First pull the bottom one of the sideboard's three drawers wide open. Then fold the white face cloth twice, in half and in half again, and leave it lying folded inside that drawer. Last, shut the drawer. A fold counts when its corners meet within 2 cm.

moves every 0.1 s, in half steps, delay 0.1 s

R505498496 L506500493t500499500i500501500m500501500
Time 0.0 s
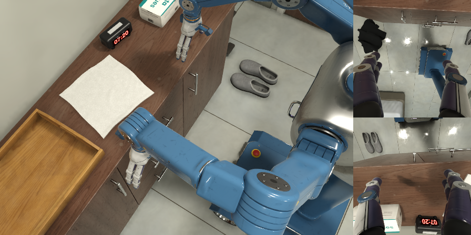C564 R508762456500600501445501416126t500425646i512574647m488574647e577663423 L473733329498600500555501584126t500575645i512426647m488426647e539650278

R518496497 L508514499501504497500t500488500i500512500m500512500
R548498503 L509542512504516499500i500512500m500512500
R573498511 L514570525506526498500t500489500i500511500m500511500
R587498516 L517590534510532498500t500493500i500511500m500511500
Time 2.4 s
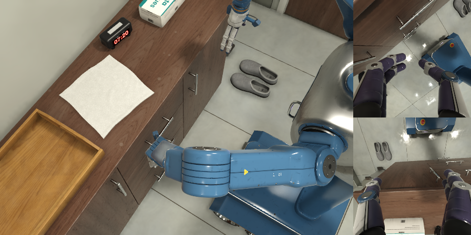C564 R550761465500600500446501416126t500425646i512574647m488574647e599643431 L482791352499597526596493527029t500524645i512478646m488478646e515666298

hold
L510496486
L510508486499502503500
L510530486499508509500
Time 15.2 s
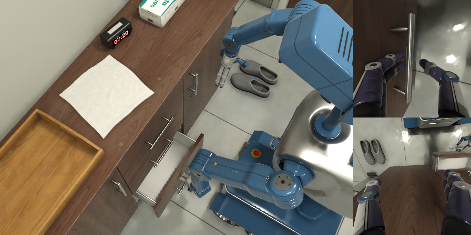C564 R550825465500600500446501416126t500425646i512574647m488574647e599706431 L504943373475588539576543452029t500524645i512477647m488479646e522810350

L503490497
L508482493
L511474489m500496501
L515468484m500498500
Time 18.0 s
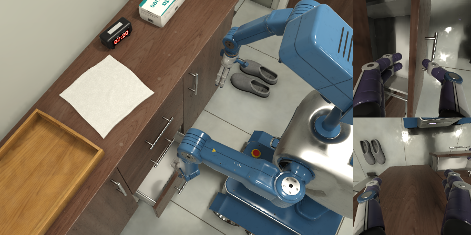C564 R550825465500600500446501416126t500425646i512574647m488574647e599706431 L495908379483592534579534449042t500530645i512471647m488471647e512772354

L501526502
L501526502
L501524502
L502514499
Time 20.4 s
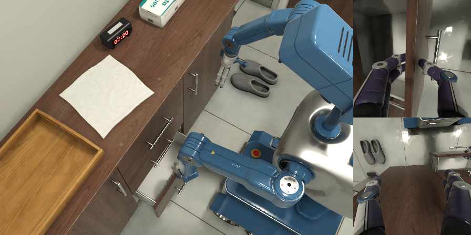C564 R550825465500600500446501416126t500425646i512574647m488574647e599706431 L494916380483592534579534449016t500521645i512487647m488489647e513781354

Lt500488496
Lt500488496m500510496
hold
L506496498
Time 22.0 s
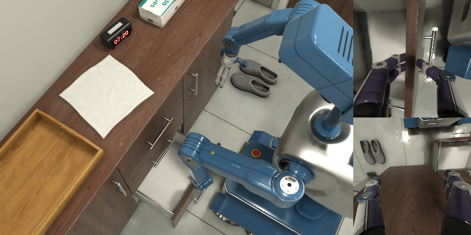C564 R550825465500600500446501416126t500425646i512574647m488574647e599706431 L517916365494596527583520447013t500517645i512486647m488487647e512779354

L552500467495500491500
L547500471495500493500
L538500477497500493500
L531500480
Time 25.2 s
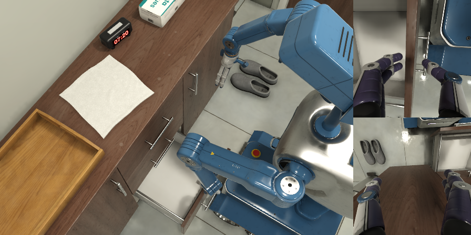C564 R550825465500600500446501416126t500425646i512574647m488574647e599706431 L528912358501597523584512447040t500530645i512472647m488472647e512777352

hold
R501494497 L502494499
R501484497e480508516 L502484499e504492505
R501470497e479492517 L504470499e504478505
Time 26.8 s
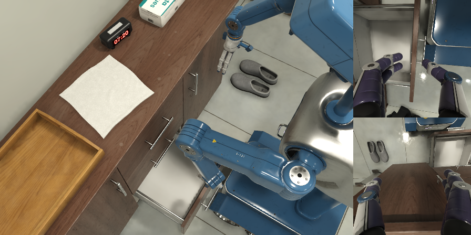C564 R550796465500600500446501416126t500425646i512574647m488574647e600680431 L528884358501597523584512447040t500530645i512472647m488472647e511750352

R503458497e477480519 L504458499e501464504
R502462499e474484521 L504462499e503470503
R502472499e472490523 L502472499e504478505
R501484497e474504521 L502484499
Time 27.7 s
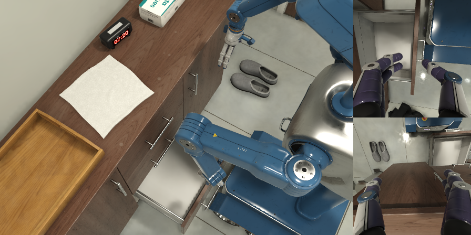C564 R550787465500600500446501416126t500425646i512574647m488574647e599669431 L528875358501597523584512447040t500530645i512472647m488472647e511739352

L496492500499502503500
L480480503495508504500
R504498499 L460460507494514507500
L442440509491520510500
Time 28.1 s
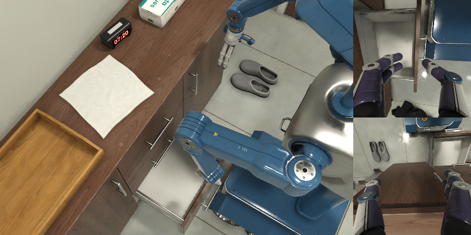C564 R550787465500600500446501416126t500425646i512574647m488574647e599669431 L525872358500598521581513443040t500530645i512472647m488472647e511737353

L431420511489526511500
L431402511488528509500
L432384507488530509500
L439372502489532506500
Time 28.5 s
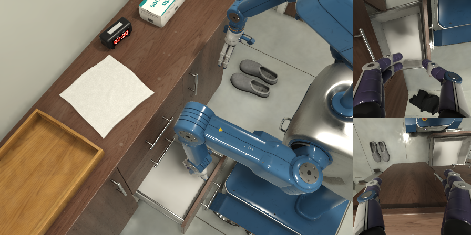C564 R550787465500600500446501416126t500425646i512574647m488574647e600669431 L509853361496599514568513428040t500530645i512472647m488472647e512717350

L451372501490534502500
L463372503490534502500
L480386497493528503500
L489398498496524501500
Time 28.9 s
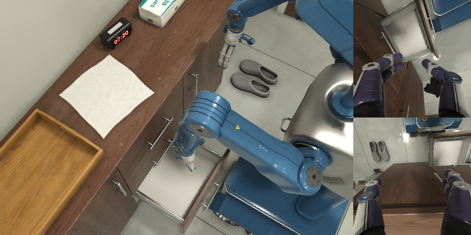C564 R550787465501600500446501416126t500425646i512574647m488574647e599669431 L499827364496600508548509413040t500529645i512472647m488472647e519692343

L495418498499520498500
L499446498499514498500
L499470498
L500490496
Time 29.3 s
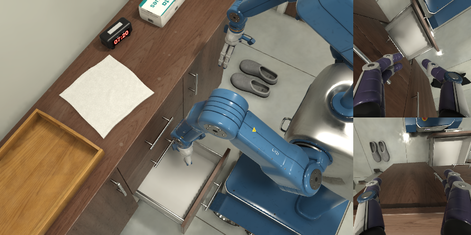C564 R550787465500600500446501416126t500425646i512574647m488574647e600669431 L499811365497600508536509407040t500529645i512472647m488472647e527679337

hold
hold
L500500494500500500500
L497488497500504500500
L484464502498512501500
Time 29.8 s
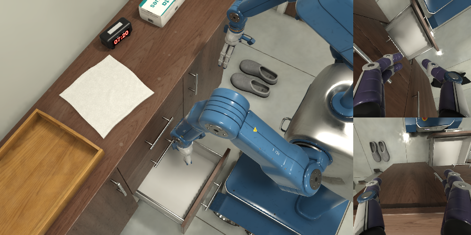C564 R550787465500600500446501416126t500425646i512574647m488574647e600669431 L498811365498600508536508407040t500529645i512472647m488472647e528678336

L469438510499518503500
L457416516497524503500
L449406524497530503500
L443404535500532504500
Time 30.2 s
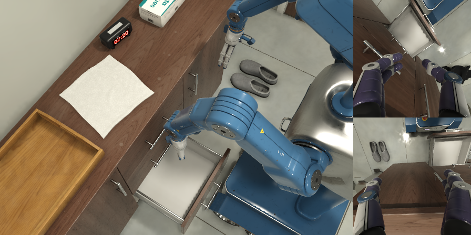C564 R550787465500600500446501416126t500425646i512574647m488574647e600669431 L492799367498600507524507403040t500529645i512472647m488472647e533673334

L438410545500534504500
L433420555500536504500
L430436563500536504500
L424454570500534506500
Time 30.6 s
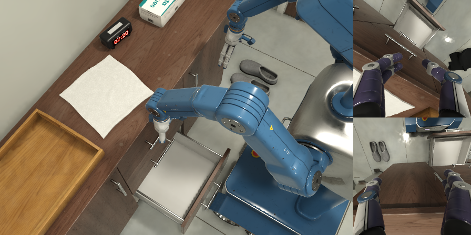C564 R550787465500600501446501416126t500425646i512574647m488574647e600669431 L478780377496600507498507400040t500529645i512472647m488472647e537670336

L421472575500532506500
L422488577499530509500
L424498576499528509500
L430508569501526508500
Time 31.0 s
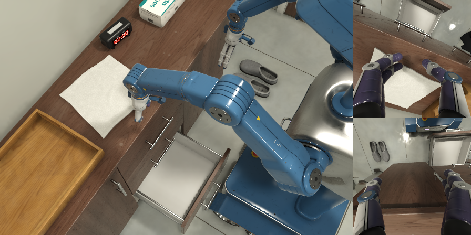C564 R550787465500600501446501416126t500425646i512574647m488574647e600668431 L459773396494600507471505405040t500529645i512472647m488472647e528685350

L441512559502522510500
L459516539503516507500
L481516522501510504500
hold
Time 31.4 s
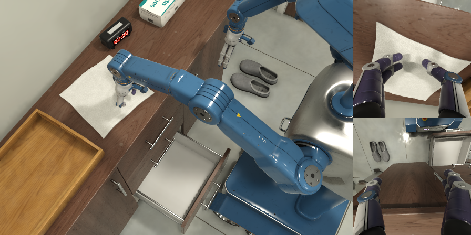C564 R550787465500600501446501416126t500425646i512574647m488574647e600668431 L447775407491599508457504410040t500529645i512472647m488472647e522700356

L509502495501502504500
hold
hold
L512520491501498502500
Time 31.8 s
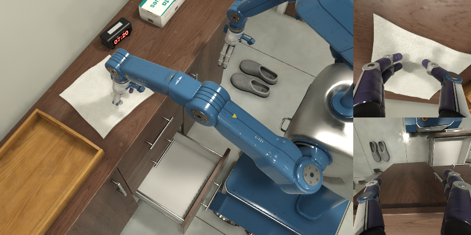C564 R550787465500600500446501416126t500425646i512574647m488574647e600668431 L445776409490599509455503411040t500529645i512472647m488472647e521703357

L511536494501498502500
L512526493
hold
L515502490500500500500
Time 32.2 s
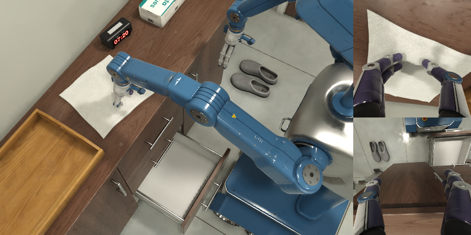C564 R550787465500600500446501416126t500425646i512574647m488574647e600669431 L444780409488599509456503410040t500529645i512472647m488472647e521704358

L515504490
hold
hold
L514510491
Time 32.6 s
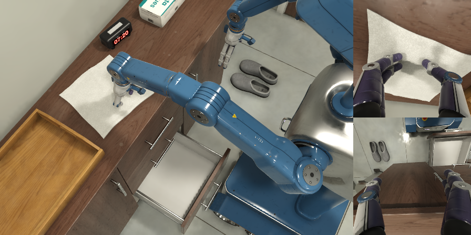C564 R550787465500600500446501416126t500425646i512574647m488574647e600668431 L444780409488599510456503410040t500529645i512472647m488472647e521704358

L515514490
L515516490
L515514490
L515516490
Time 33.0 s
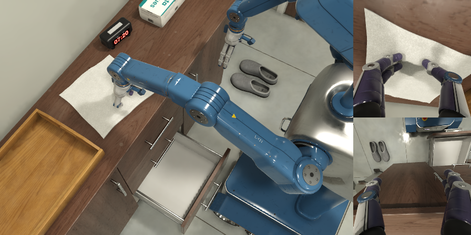C564 R550787465500600500446501416126t500425646i512574647m488574647e600668431 L444782409488599510456503410040t500529645i512472647m488472647e520705358

L516516492
L516516492
L515504490
R502500499 L515502490499500498500t500499500
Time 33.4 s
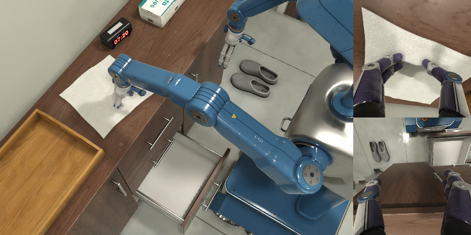C564 R550787465500600500446501416126t500425646i512574647m488574647e600668431 L444783410487599510456503410040t500530645i512473646m488472647e520705358

L514504491
hold
hold
hold
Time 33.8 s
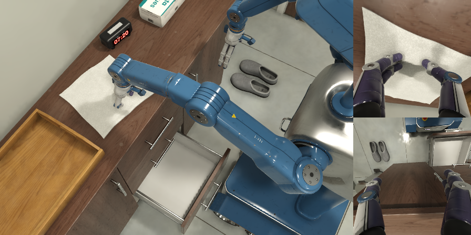C564 R550787465500600500446501416126t500425646i512574647m488574647e600669431 L444783410487599510456503410040t500529645i512472647m488472647e520705358

L517506489
L522504490500500500500
L528502489
L536504486
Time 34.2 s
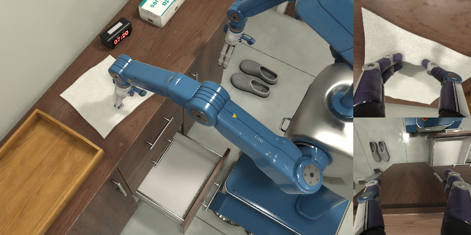C564 R550787465500600500446501416126t500425646i512574647m488574647e600668431 L445783409487599510456503410040t500529645i512472647m488472647e522701357

L539504485
L541504484
L537502486
L530502489
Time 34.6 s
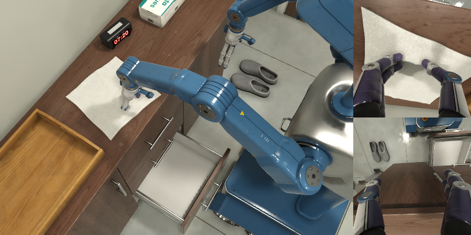C564 R550787465500600500446501416126t500425646i512574647m488574647e600669431 L453783407487599510456503410039t500529645i512473646m488472647e526693356

L521502492t500501501
L513502495499502498500i500499501
hold
hold
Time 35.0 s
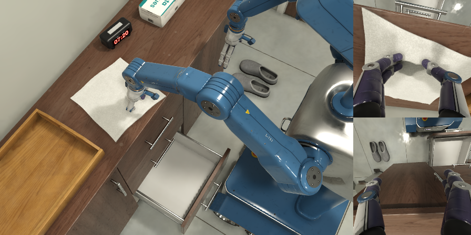C564 R550787465500600500446501416126t500425646i512574647m488574647e600669431 L456783406487599510455503411040t500529646i512472646m488472647e528691356

L503480497i500498500
L500460494
L482454475503504501500i500499500
L461464453503508501500i500501500
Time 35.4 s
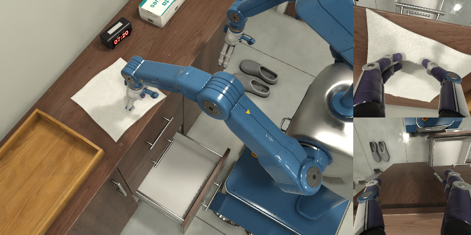C564 R550787465500600500446501416126t500425646i512574647m488574647e600669431 L455778405488599510455504411041t500530646i512471647m488472647e528688353

L442480438503510501500t500499499
L434494429504512500500
L434502427504514500500
L439500429503512501500
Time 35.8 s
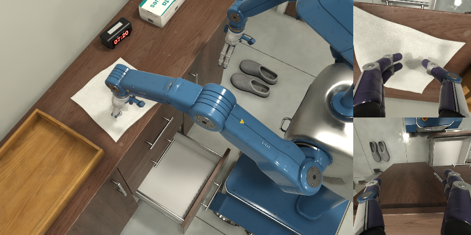C564 R550787465500600500446501416126t500425646i512574647m488574647e600668431 L444775394489598514449506414040t500529645i512472647m488472647e521691346

R503498497 L451500439501510502500
L464498451501508502500
L487500473501504502500
L504500488
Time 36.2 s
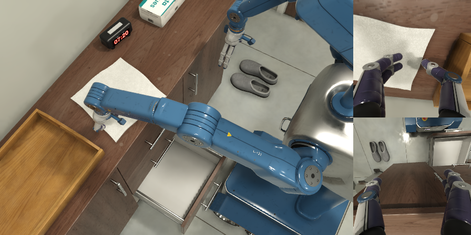C564 R550787465500600500446501416126t500425646i512574647m488574647e600668431 L431775382490598516441508419040t500529645i512472647m488472647e513700339

L511496494501500502500
hold
hold
L509514495501500502500
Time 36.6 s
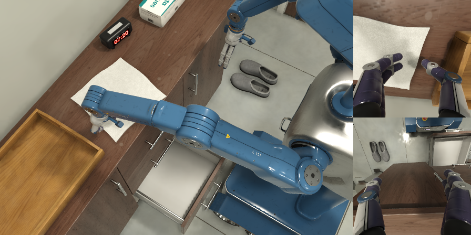C564 R550787465500600500446501416126t500425646i512574647m488574647e600668431 L430775381490598517441508420040t500529645i512472647m488472647e513700338

L509526496
L509526495
L509520495
L509512495
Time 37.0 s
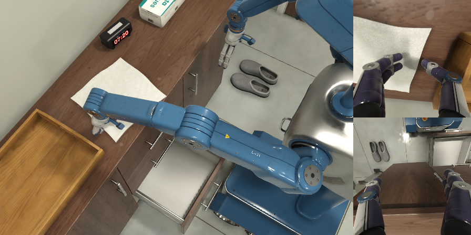C564 R550787465500600500446501416126t500425646i512574647m488574647e600668431 L430779381489598517440508420040t500529645i512472647m488472647e513701338

L509504495
hold
hold
hold
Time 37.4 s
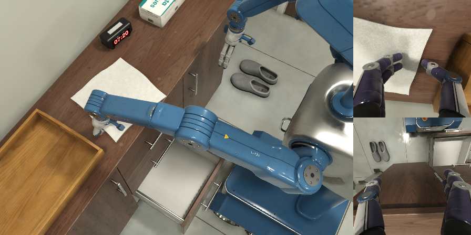C564 R550787465500600500446501416126t500425646i512574647m488574647e600668431 L430781381489598517440508420040t500529645i512472647m488472647e512702339

L509502495
L509508495
L509510495
L509508495
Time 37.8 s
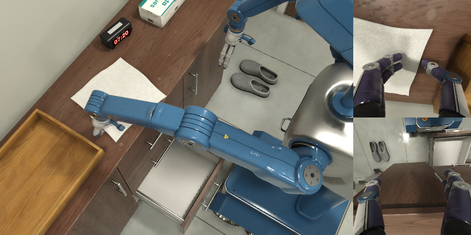C564 R550787465500600500446501416126t500425646i512574647m488574647e600668431 L430782381489598517440508420040t500529645i512472647m488472647e512702339

L509510495
L509498495
Lt500501501
R501500497
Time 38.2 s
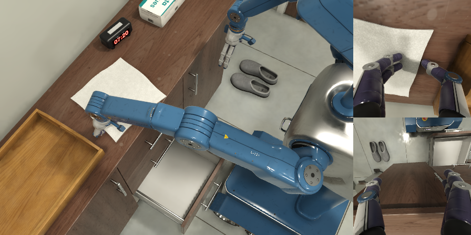C564 R550787465500600500446501416126t500425646i512574647m488574647e600668431 L430783381489598517440507420040t500529645i512472647m488472647e512703339

hold
hold
hold
Lt500496500i500504500m500504500
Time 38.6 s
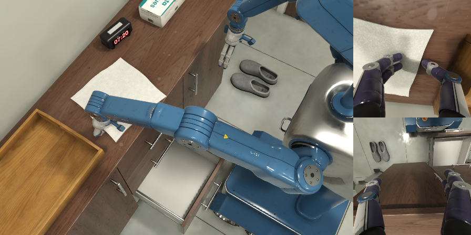C564 R550787465500600500446501416126t500425646i512574647m488574647e600669431 L430783381489598517440507420040t500529646i512472647m488472647e512703339

L510498492503498501500t500494500i500505500m500505500
L512500493i500505500m500505500
L513500495502496499500t500494500i500505500m500505500
L512500498501496497500t500494500i500506500m500505500
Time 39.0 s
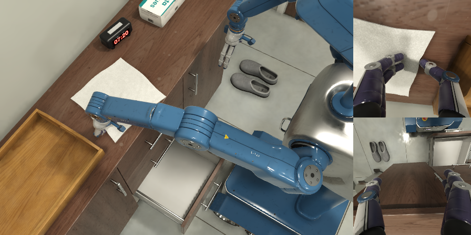C564 R550787465500600500446501416126t500425646i512574647m488574647e600668431 L430783381489598518441508420031t500524646i512476647m488476647e512702338

L512502498501496497500t500494500i500506500m500505500
L512502498501496497500t500494500i500506500m500505500
L513504499503494497500t500494500i500506500m500505500
L511504500503494497500t500494500i500506500m500505500
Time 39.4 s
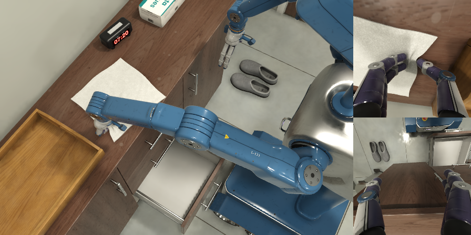C564 R550787465500600500446501416126t500425646i512574647m488574647e600668431 L431783381490598519443510418019t500518646i512481647m488482647e512702338

L512502498503492497500t500494500i500506500m500505500
L512504498503492497500t500495500i500506500m500505500
L510504498503490497500t500494500i500506500m500505500
L510504498503490497500t500495500i500506500m500505500
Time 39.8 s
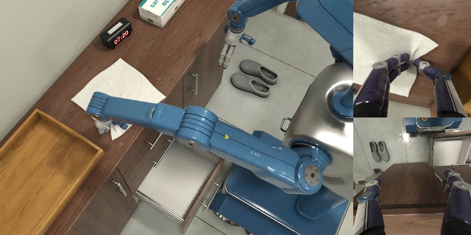C564 R550787465500600500446501416126t500425646i512574647m488574647e600669431 L432783382492598520448513416007t500511646i512487647m488487647e512702338

L510502498503492497500t500494500i500506500m500506500
L510504498503494497500t500494499i500507499m500506499
L511504500t500498499i500507499m500507499
L511504502i500503498m500507499
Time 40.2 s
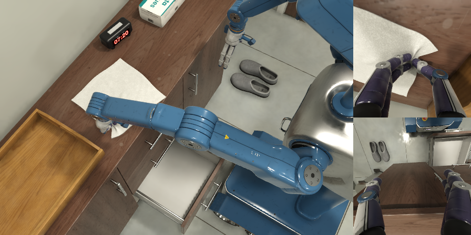C564 R550787465500600500446501416126t500425646i512574647m488574647e600669431 L433783383493597522453516413000t500508647i512491648m488492647e512702338

L511504500m500507499
L510504498t500494497i500505498m500503498
Lt500488495i500510497m500507496
Lt500482492i500514495m500511494
